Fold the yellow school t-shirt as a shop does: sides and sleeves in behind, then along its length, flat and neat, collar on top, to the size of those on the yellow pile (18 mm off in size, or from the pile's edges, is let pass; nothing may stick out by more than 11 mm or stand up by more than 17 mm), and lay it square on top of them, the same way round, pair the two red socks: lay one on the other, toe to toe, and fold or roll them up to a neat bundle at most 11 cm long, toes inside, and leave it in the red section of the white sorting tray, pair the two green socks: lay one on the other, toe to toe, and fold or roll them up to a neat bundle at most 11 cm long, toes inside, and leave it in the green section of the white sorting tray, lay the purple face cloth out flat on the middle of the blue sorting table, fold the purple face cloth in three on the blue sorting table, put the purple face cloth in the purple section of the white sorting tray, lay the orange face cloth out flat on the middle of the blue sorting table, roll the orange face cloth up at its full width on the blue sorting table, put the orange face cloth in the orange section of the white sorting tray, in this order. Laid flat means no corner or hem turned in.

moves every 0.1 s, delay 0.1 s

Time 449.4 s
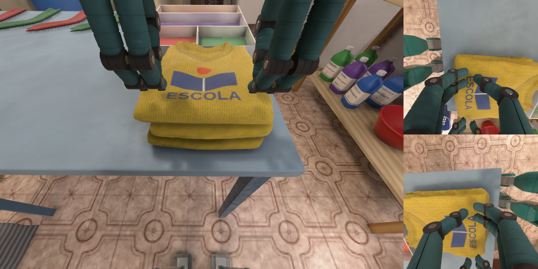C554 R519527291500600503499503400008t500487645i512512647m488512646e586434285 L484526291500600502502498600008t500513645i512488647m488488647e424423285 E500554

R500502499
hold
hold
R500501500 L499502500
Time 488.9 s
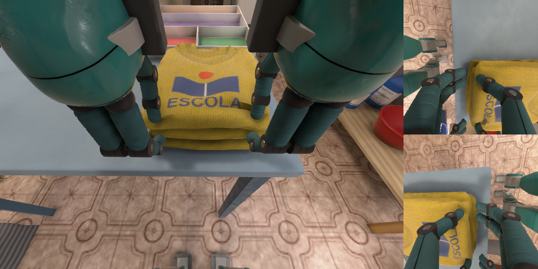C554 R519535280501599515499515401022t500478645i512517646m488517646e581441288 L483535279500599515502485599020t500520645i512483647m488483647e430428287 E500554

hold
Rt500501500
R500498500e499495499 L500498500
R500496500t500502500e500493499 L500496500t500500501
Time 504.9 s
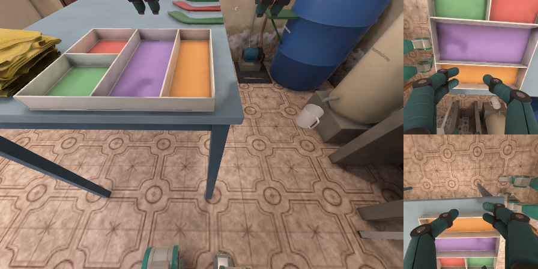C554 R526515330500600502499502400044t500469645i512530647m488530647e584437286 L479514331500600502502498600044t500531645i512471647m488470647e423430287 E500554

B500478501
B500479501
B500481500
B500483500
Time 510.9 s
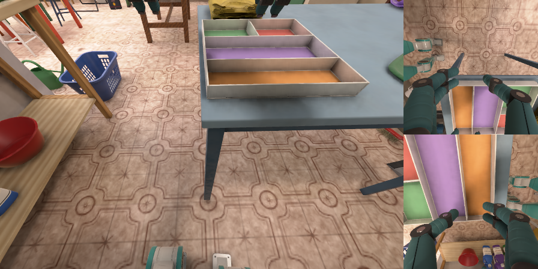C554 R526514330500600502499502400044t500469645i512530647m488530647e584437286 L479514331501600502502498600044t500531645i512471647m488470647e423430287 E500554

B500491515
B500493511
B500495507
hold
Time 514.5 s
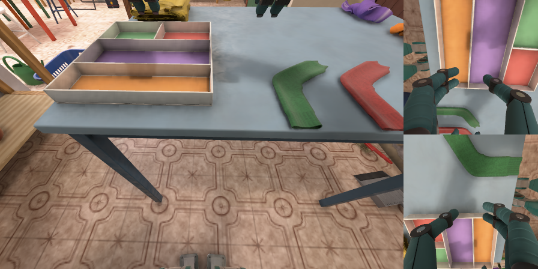C554 R526515330500600502499502400044t500469645i512530647m488530647e584437286 L479514331501600502502498600044t500531645i512471647m488470647e423430287 E500554

B501458501
B502459501
B502459500
B502459500
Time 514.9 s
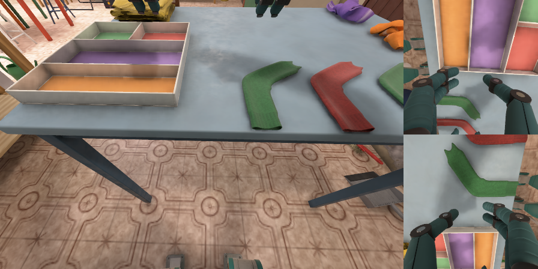C554 R526514330500600502499502400044t500469645i512530647m488530647e584437286 L479514331500600502502498600044t500531645i512471647m488470647e423430287 E500554

B502459500
B501459500
B501459500
B501460500
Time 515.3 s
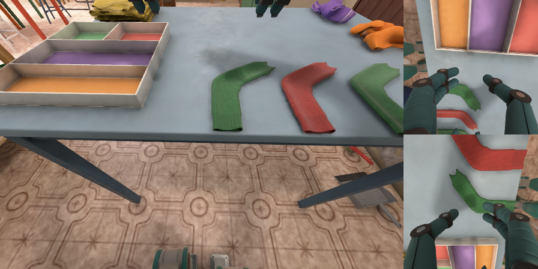C554 R526514330500600502499502400044t500469645i512530647m488530647e584437286 L479514331500600502502498600044t500531645i512471647m488470647e423430287 E500554

B502461500
B502461501
B502462501
B501463500
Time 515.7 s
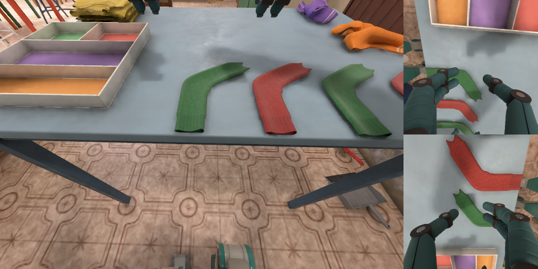C554 R526515330500600502499502400044t500469645i512530647m488530647e584437286 L479514331500600502502498600044t500531645i512471647m488470647e423430287 E500554

B501464500
B501465500
B502466500
B502467500
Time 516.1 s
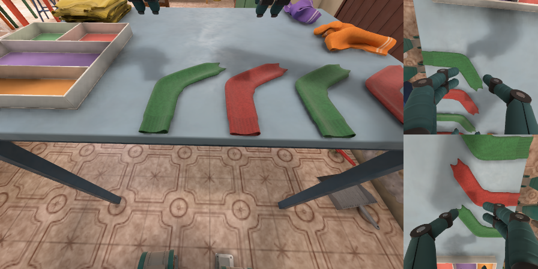C554 R526514330500600502499502400044t500469645i512530647m488530647e584437286 L479514331500600502502498600044t500531645i512471647m488470647e423430287 E500554

B501468500
B501469500
B501471500
B501472500
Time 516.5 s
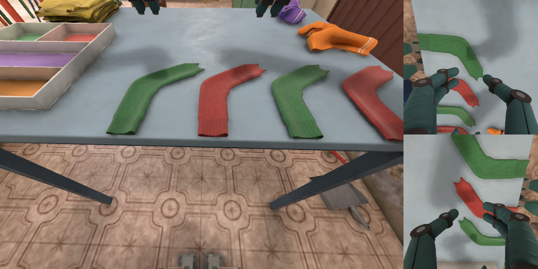C554 R526514330500600502499502400044t500469645i512530647m488530647e584437286 L479514331500600502502498600044t500531645i512471647m488470647e423430287 E500554

B501473500
B501475501
B501477501
B501479500
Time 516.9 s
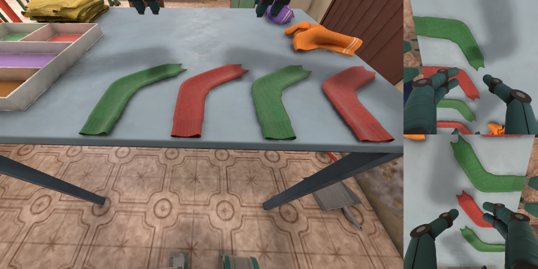C554 R526515330500600502499502400044t500469645i512530647m488530647e584437286 L479514331500600502502498600044t500531645i512471647m488470647e423430287 E500554

B501480500
B501482500
B500483500
B500485500
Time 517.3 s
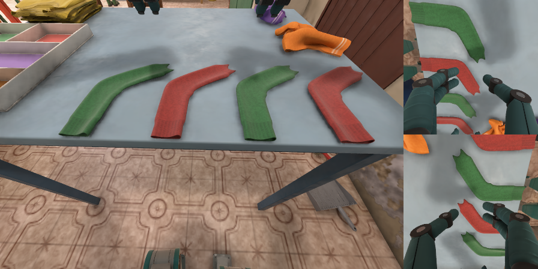C554 R526515330500600502499502400044t500469645i512530647m488530647e584437286 L479514331500600502502498600044t500531645i512471647m488470647e423430287 E500554

B500487500
B501489500
B501491500
B500493500
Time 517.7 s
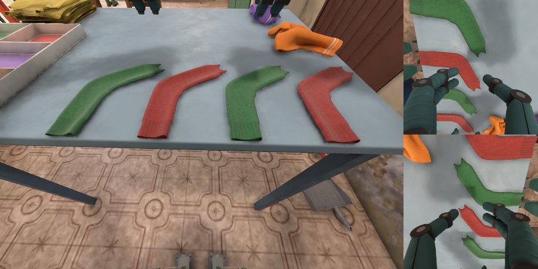C554 R526514330500600502499502400044t500469645i512530647m488530647e584437286 L479514331500600502502498600044t500531645i512471647m488470647e423430287 E500554

B500494500
B500496500
hold
hold
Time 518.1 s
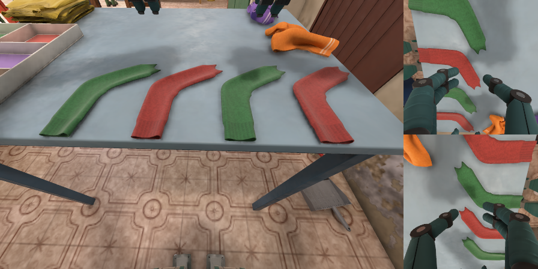C554 R526514330500600502499502400044t500469645i512530647m488530647e584437286 L479514331500600502502498600044t500531645i512471647m488470647e423430287 E500554

hold
hold
hold
hold
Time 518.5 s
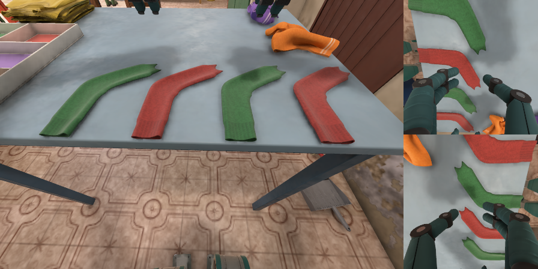C554 R526514330500600502499502400044t500469645i512530647m488530647e584437286 L479514331500600502502498600044t500531645i512471647m488470647e423430287 E500554

E500492
E500480
E500474
E500480
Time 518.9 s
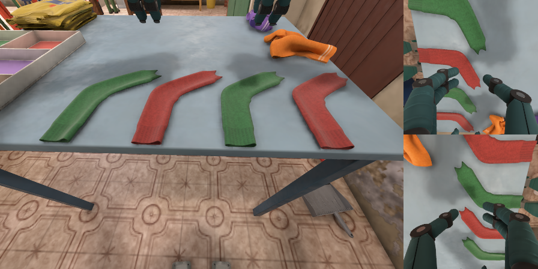C551 R526516329500600502499502400044t500469645i512530647m488530647e584438285 L479515330500600502502498600044t500531645i512471647m488470647e423431286 E500551

hold
hold
hold
hold
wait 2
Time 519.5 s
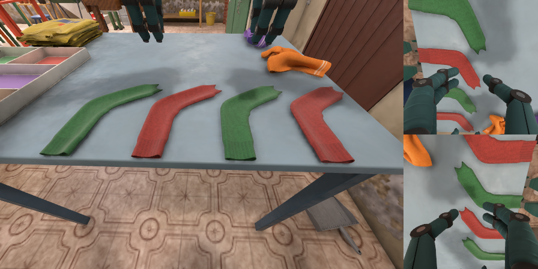C549 R526516329500600502499502400044t500469645i512530647m488530647e584439284 L479516330500600502502498600044t500531645i512471647m488470647e423432285 E500549

R504500500500496500500t500505500i500495500m500495500 L503500499t500495500i500506499m500506499
R508500500500492500500 L508500498
R512500500500488500500i500495500m500495500 L514501497m500505500
R516501500500484500500t500501500i500499500m500499500 L517502496t500499500i500501500m500501500
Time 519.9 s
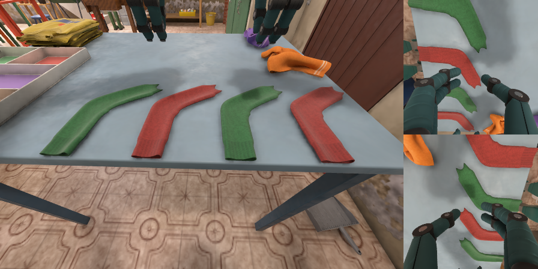C549 R529516328500600502509502400035t500473645i512525647m488525647e587439284 L482516329500600502502498600034t500527645i512476646m488475646e426432286 E500549

R517502501500482500500t500504499i500497499m500497499 L519502494t500496500i500503500m500503500
R517502502500482500500t500501500i500499500m500499500 L519501493t500498500i500501500m500502500
R517501502500482499500t500504499i500497499m500497499 L519501493499501500500t500498500i500502500
R518501501500482499500t500500501i500499501m500499501 L519501493i500499500m500499500
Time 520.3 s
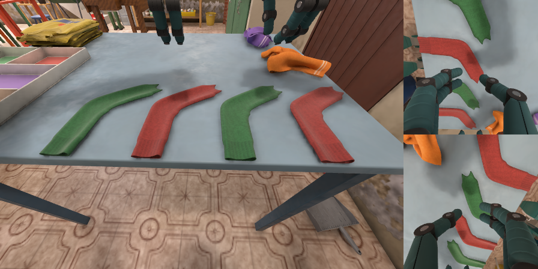C549 R536517329500600502535502406031t500476645i512523646m488523646e592440281 L490516326500600501502499600030t500524645i512477646m488477646e431432287 E500549

R518501501500482500500t500502500i500498500m500498500 L520502493i500500501m500500501
R518501500500483500500t500499501i500501501m500501501 L520502492m500500501
R518502500500482500500m500501500 L521502492m500501500
R517503499500482500500i500501500 L521502492
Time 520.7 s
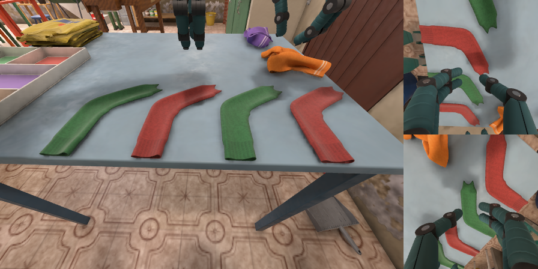C549 R543517329499600502556502417029t500476645i512523647m488523647e596441279 L497517323500600501502499600030t500524645i512477647m488477647e436433288 E500549

R515503499500482500500 L522503490
R515502500500482499500 L522503489500501500500
R516503501499482499500 L522503489
R516504502500483500500m500499500 L522504489m500499500
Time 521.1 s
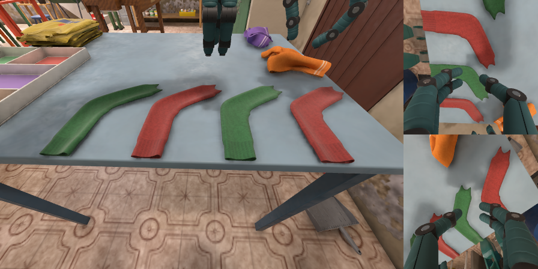C549 R551519329500600501578501438031t500476646i512523647m488524647e602443277 L508518318500600501503499600030t500524645i512477647m488478647e445434288 E500549

R516504502500483500500 L522504489
R516503502500482500500 L522504488
R516503502500482500500 L522504488499500500500
R516503501500482500500e507499495 L522504488
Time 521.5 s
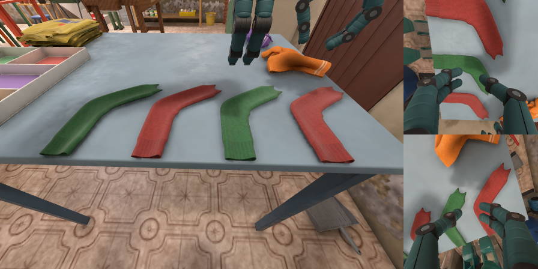C549 R558520330499600501592501461030t500476646i512523647m488523647e606445274 L518520313500600500503500600030t500524645i512477647m488477647e453435287 E500549

R517503501500482499500 L522504488
R516503501500482499500 L522503488
R516504501500483500500 L523504488
R516506501500483500500 L525506486
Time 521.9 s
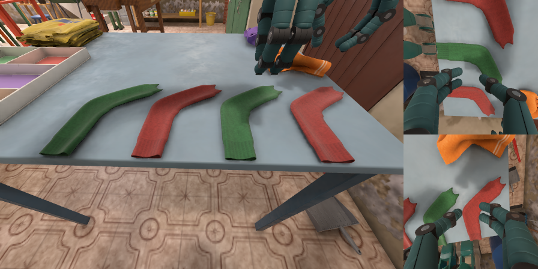C549 R565522330500600500599500486030t500476646i512523647m488523647e609445272 L527522308500600500503500600030t500524645i512477647m488477647e461437286 E500549

R516508501500482500500 L526507484
R516508501500482500500 L525508483
R516509501500482500500 L525509483
R516510502500482500500 L525509483
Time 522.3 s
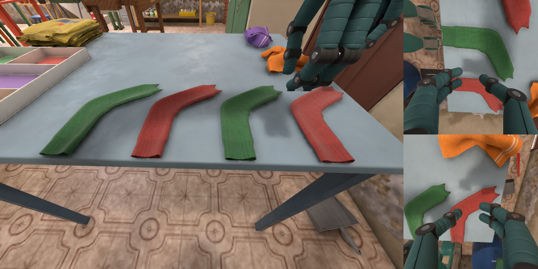C549 R572525331500600500599500513030t500476646i512523647m488523647e612447270 L538525301500600500503500600030t500524645i512477647m488477647e471440284 E500549

R515511501500482499500 L525510483
R514511500500482499500 L524513482
R513514500500482500500 L524515482
R513517500500483500500 L523517483
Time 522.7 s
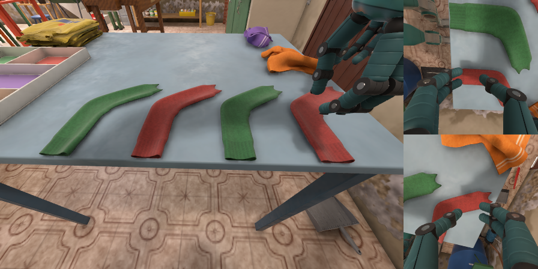C549 R578530331500600500592500539030t500476646i512523647m488523647e614450269 L549530293500600500503500600030t500524645i512477647m488477647e481444280 E500549

R511519500500488500500 L520518486
R509519499500494500500 L515518489
R506517499 L510516493
R505513499 L507514495
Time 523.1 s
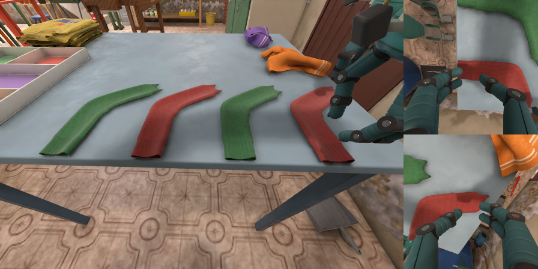C549 R582538331500600500587500549030t500476646i512523647m488523647e615454268 L555538288500600500503500600030t500524645i512477647m488477647e488450276 E500549

R502508500 L504508497
R501503500
hold
hold
R500501500 L500502500
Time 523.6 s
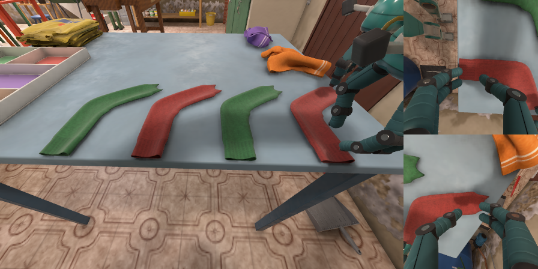C549 R583540331500600500587500549030t500476646i512523647m488523647e615455268 L556540287500600500503500600030t500524645i512477647m488477647e489452276 E500549

R501503501 L501504501
R501505501 L501506501500501500500
R500507500 L501507501
R500508500 L501508501
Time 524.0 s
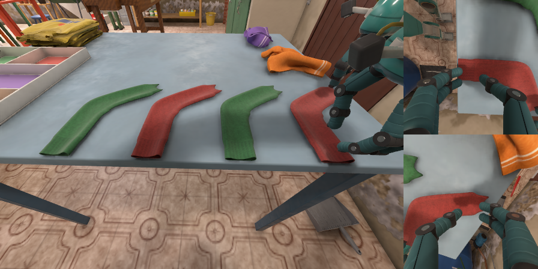C549 R583542331500600500587500549030t500476646i512523647m488523647e615456269 L557542288500600500504500600030t500524645i512477647m488477647e489454275 E500549

R500508500 L501509501
R500508500500499500500 L501509501
R500508500 L501509501
R499508500 L501508501
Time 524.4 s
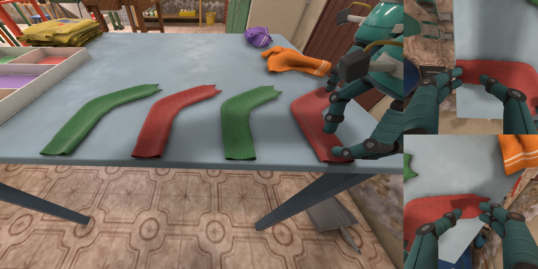C549 R583545331500600500587500550030t500476646i512523647m488523647e614458269 L557546288500600500504500600030t500524645i512477647m488477647e490457275 E500549

R499506500e497500503 L500507501
R501504500 L500505501
R501502501 L500503501
R501502500 L500502501i500500499
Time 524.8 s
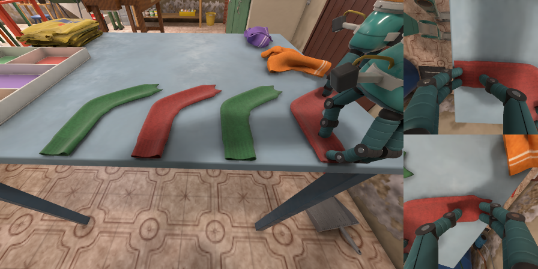C549 R583547331500600500587500550030t500476646i512523647m488523647e613458270 L557548289500600500504500600030t500524645i512477647m488477647e491459274 E500549

hold
hold
hold
R500501500 Lm500501500
R500502500 L500502500
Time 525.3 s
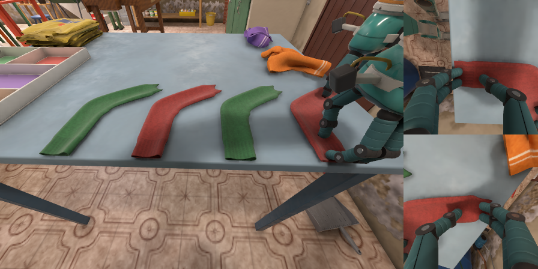C549 R583548331500600500587500550030t500476646i512523647m488523647e613459270 L557548289500600500504500600030t500524645i512477646m488477647e491459274 E500549

R500503500
R500503500
R500504500 Li500500501
Lt500501501
Rm500501500 L500503501
hold
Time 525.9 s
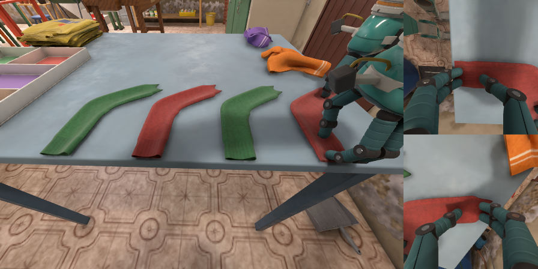C549 R583549331500600500587500550030t500476645i512523646m488523646e613459270 L557548289500600500504500600029t500524646i512477646m488477646e491459274 E500549

Ri500499500 Li500499500
R501503500
hold
R500503500t500502500m500499500 Lt500498500i500501500m500501500
Rt500505498i500497499m500497499 L500502502t500494498i500504499m500504499
R499502499t500508498i500494499m500494499 Lt500492498i500506499m500506499
R498502499 L500502502t500493498i500506499
R498502499t500505499 L500501503i500505499m500504499
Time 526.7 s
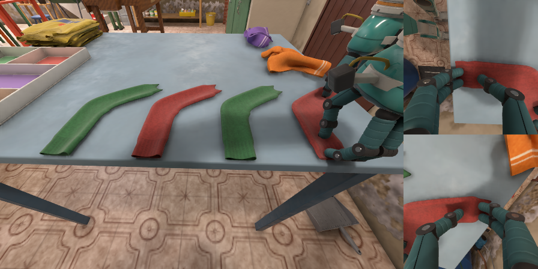C549 R583549331500600500587500550021t500481644i512520646m488519645e613459270 L557549289500600500504500600020t500518644i512481646m488481646e491459274 E500549

R498502498t500504499i500496499m500497499 L500502503t500496499i500504499m500504499
R498502498m500497500 L500502502
R498502499t500503500i500497500 L500502502t500497500i500502500
R498502499m500498500 L500502502i500502500m500502500
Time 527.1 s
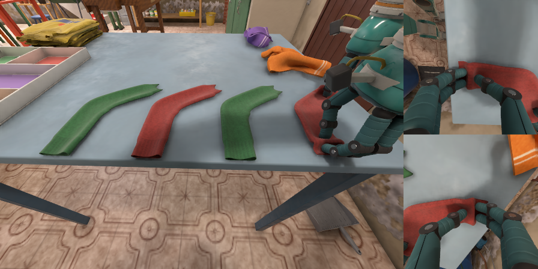C549 R582549330500600500587500550013t500485643i512515645m488516645e613459270 L557549290500600500504500600012t500514643i512485645m488485645e491460274 E500549

R498503498t500502500i500498500m500498500 L500502502t500498500
R498503498t500502500i500498500m500497500 L500502502i500502500m500502500
R498503499t500502500i500498500 L500502502t500498499i500502500m500502500
R498503499i500498500 L500502503t500499500
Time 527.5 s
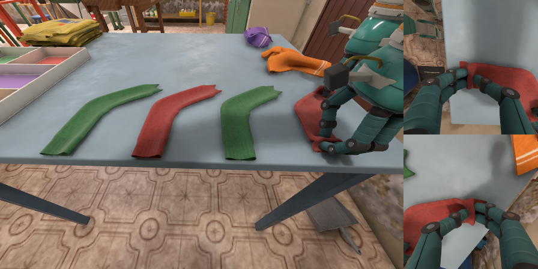C549 R581549330500600500587500550007t500488643i512513645m488513645e613459270 L557549291500600500504500600007t500511643i512487644m488487644e491461274 E500549

R498503498t500502500i500498500m500498500 L500502503t500499500
R498503499i500498500 Lm500501501
Ri500498500 L500503501i500501501
Rt500501500m500499500 L500502501t500499500
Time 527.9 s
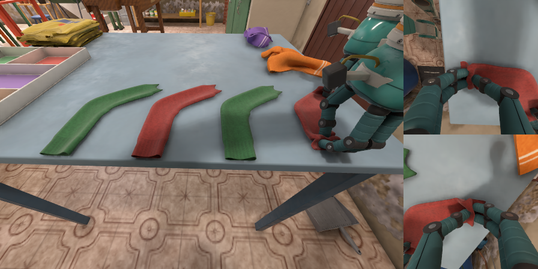C549 R580549329500600500587500550003t500491642i512511644m488511644e613459270 L557549292500600500504500600005t500510643i512488644m488488644e491461274 E500549

Rm500499500 Li500502500m500501500
Ri500499500 Lm500501500
Lt500498500m500502500
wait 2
Li500502500
Lm500501500
hold
Lt500498500
